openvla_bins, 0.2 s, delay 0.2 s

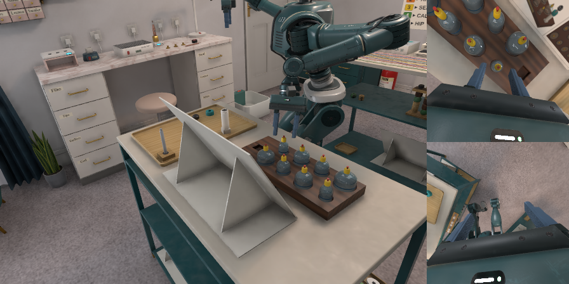R 80 -639 1530, 9 86 50, 16 -51 85, 110. L 232 -29 925, -8 98 16, -90 -14 41, 50. Base. Camera 558, -9 -86 -50

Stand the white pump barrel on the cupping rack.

128 128 128 128 128 128 255 128 121 127 151 132 117 116 128 128 128
